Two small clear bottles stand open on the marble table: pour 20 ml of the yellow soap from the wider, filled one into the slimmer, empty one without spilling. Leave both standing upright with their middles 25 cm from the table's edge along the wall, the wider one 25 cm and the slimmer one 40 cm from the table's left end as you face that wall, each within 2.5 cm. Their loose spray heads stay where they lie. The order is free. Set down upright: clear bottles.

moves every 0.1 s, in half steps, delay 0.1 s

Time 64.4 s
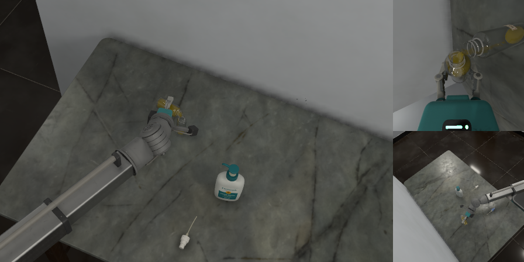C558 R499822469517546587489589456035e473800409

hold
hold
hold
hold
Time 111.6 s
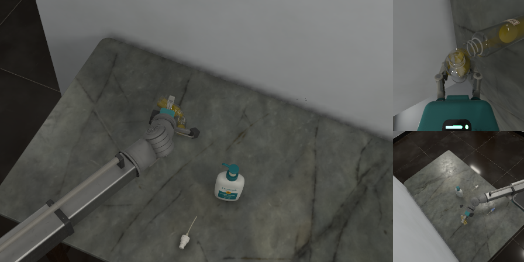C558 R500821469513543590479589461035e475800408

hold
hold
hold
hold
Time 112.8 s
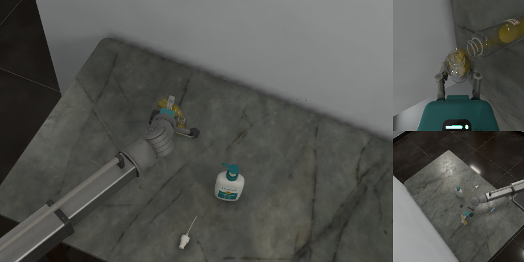C558 R500821469513543590479589461035e475800408

hold
hold
hold
hold
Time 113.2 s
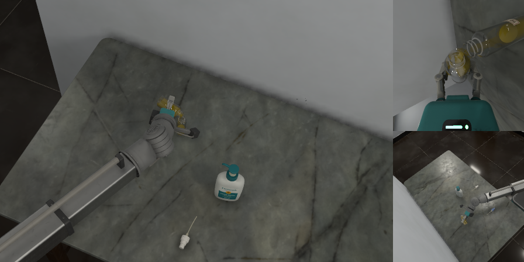C558 R500821469513543590479589461035e475800408

hold
hold
hold
hold
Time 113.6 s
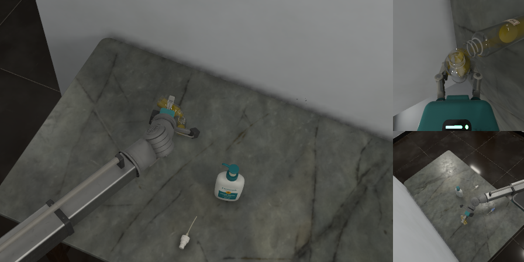C558 R500821469513543590479589461035e475800408

hold
hold
hold
hold
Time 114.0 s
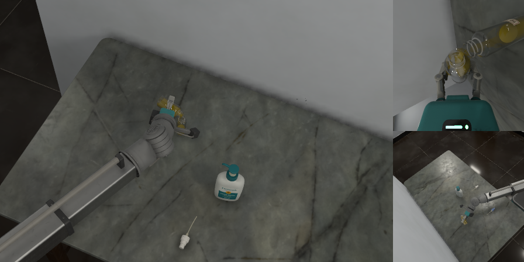C558 R500821469513543590479589461035e475800408

hold
hold
hold
hold
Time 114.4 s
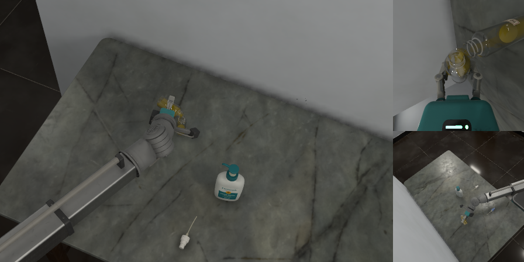C558 R500821469513543590479589461035e475800408

hold
hold
R500498498500500502500
hold
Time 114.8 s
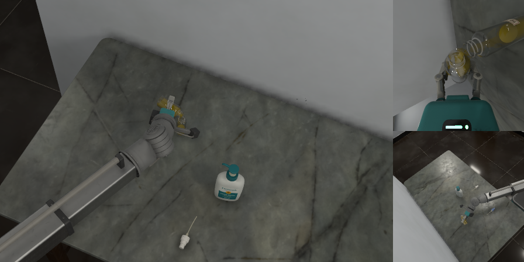C558 R500821469513543590479589461035e475800408

R500498500
R500498500500500502500
R500498500502500502500
hold
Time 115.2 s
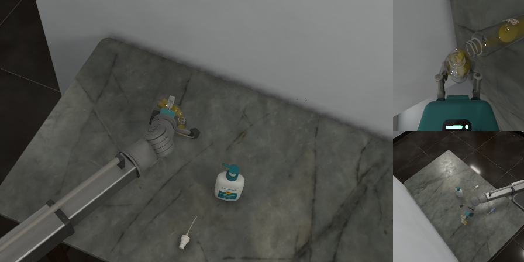C558 R500821469513542590477589461035e475800408

R500498500500500502500
hold
R500498500502500502500
hold
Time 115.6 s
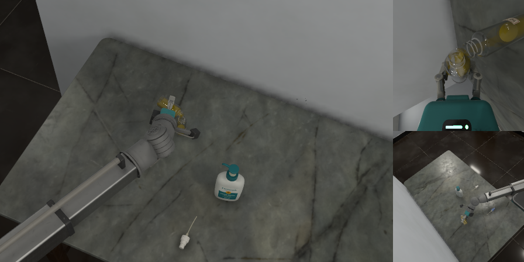C558 R500820469512542590476589462035e476800408

R500498500500500502500
R500498500500500502500
R500498500500500502500
hold
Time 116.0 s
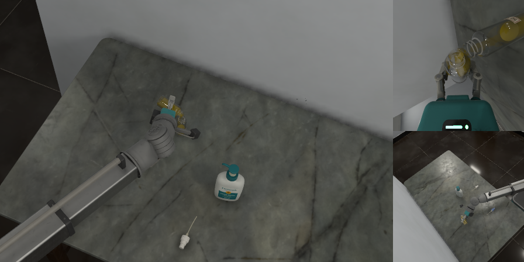C558 R500820469512541590475589462035e476800408

hold
hold
hold
hold
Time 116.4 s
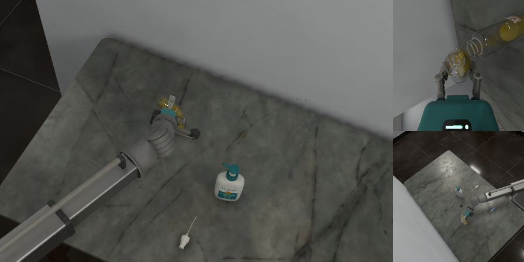C558 R500820469511541590475589462035e476800408

hold
hold
hold
hold
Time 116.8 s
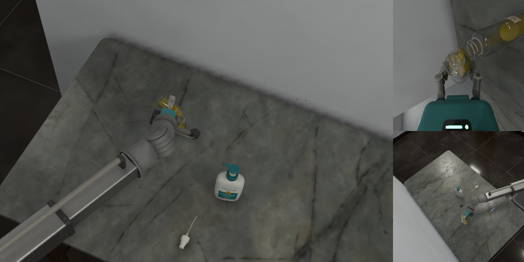C558 R500820469511541590475589462035e476800408

hold
hold
hold
hold
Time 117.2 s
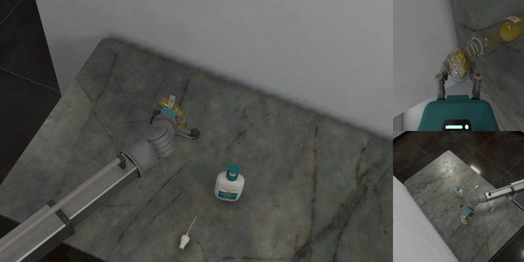C558 R500820469511541590475589462035e476800408

hold
hold
hold
hold
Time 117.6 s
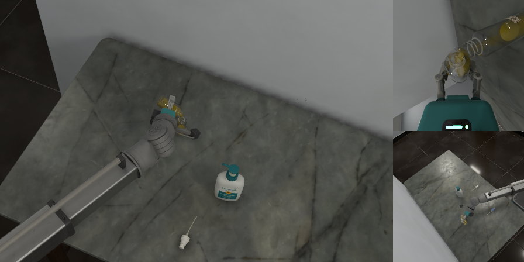C558 R500820469511541590475589462035e476800408

hold
hold
hold
hold
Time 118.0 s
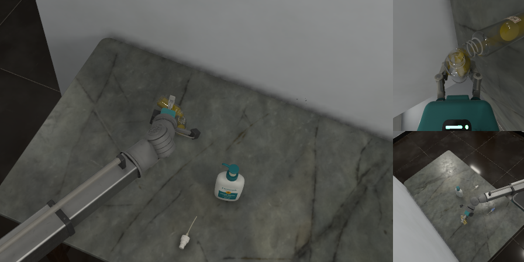C558 R500820469511541590475589462035e476800408

hold
hold
hold
hold
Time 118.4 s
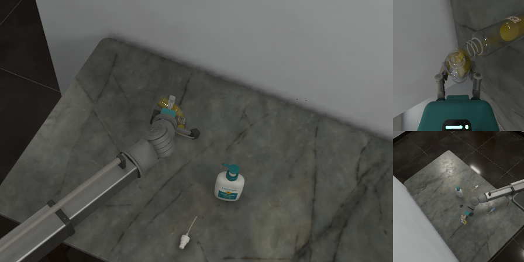C558 R500820469511541590475589462035e476800408

hold
hold
hold
hold
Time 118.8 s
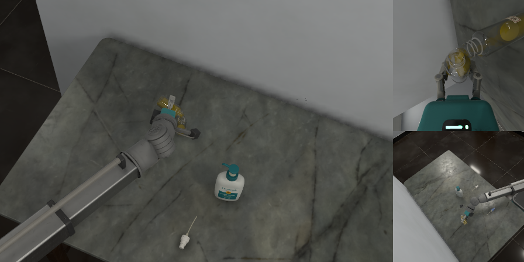C558 R500820469511541590475589462035e476800408

hold
hold
hold
hold
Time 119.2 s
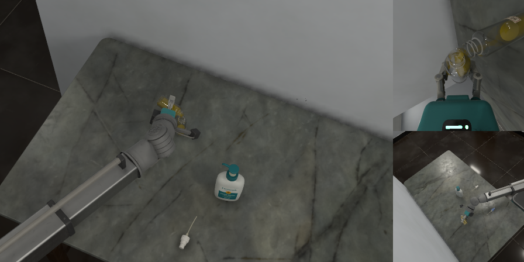C558 R500820469511541590475589462035e476800408

hold
hold
hold
hold
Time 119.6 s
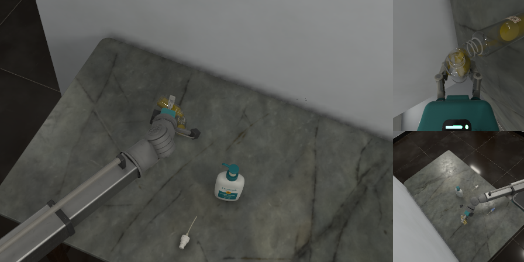C558 R500820469511541590475589462035e476800408

hold
hold
hold
hold
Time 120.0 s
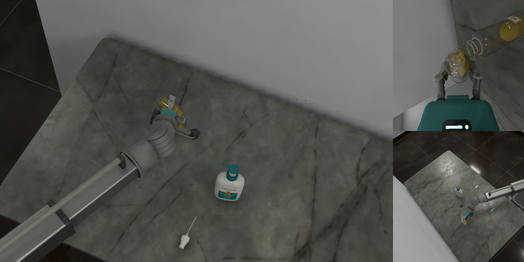C558 R500820469511541590475589462035e476800408

hold
hold
hold
hold
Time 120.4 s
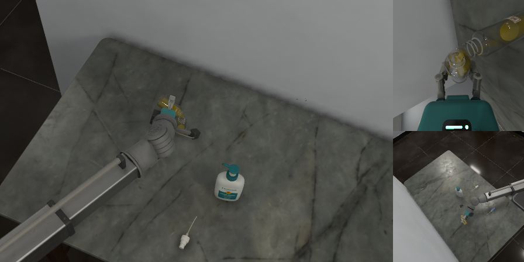C558 R500820469511541590475589462035e476800408

hold
hold
hold
hold
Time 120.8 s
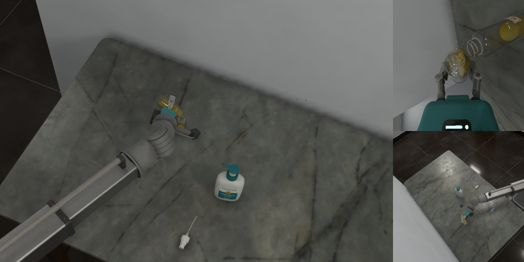C558 R500820469511541590475589462035e476800408

hold
hold
hold
hold
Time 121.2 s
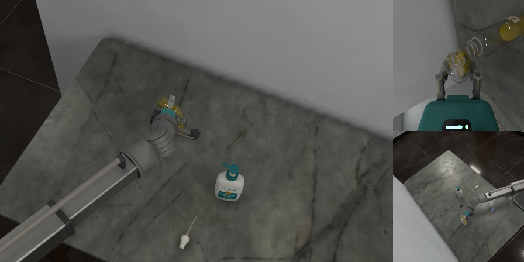C558 R500820469511541590475589462035e476800408

hold
hold
hold
hold
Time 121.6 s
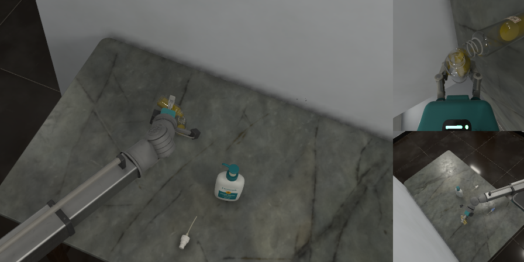C558 R500820469511541590475589462035e476800408

hold
hold
hold
hold
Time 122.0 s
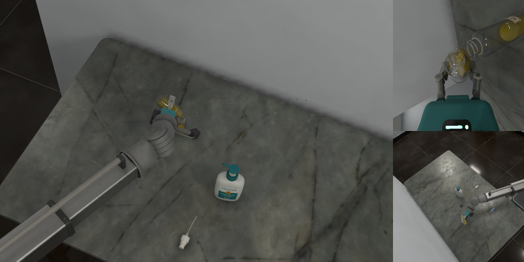C558 R500820469511541590475589462035e476800408

hold
hold
hold
hold
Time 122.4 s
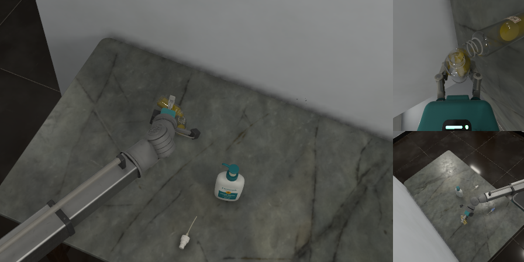C558 R500820469511541590475589462035e476800408

hold
hold
hold
hold
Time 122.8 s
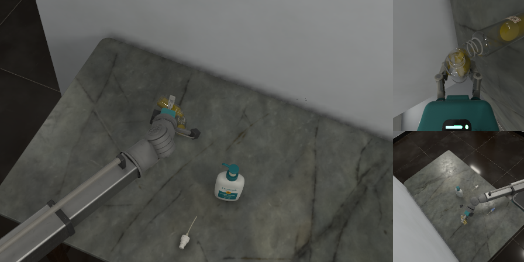C558 R500820469511541590475589462035e476800408

hold
hold
hold
hold
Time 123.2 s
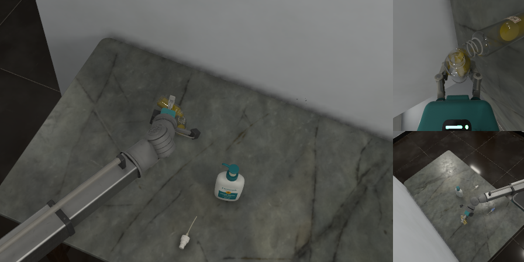C558 R500820469511541590475589462035e476800408

hold
hold
hold
hold
